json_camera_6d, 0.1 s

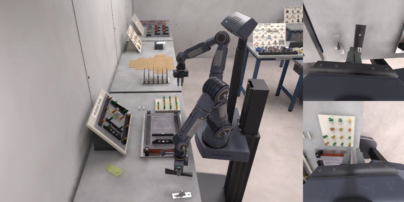R 224 -130 1853, 3 84 54, 99 -9 8, 17. L 147 389 1280, 2 84 54, 18 -53 83, 2. Base. Camera 1966, -3 -84 -54
{"right": {"position": [0.224, -0.130, 1.853], "rotation": [-0.117, -0.533, 0.838, 0.993, -0.086, 0.083], "gripper": 0.017}, "left": {"position": [0.147, 0.389, 1.280], "rotation": [-0.984, -0.076, 0.161, 0.177, -0.530, 0.829], "gripper": 0.002}, "base": [0.000, 0.000, 0.000]}

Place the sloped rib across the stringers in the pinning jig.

{"right": {"position": [0.224, -0.130, 1.853], "rotation": [-0.116, -0.533, 0.838, 0.993, -0.086, 0.083], "gripper": 0.017}, "left": {"position": [0.144, 0.359, 1.284], "rotation": [-0.960, -0.131, 0.247, 0.279, -0.520, 0.807], "gripper": 0.000}, "base": [0.000, 0.000, 0.000]}
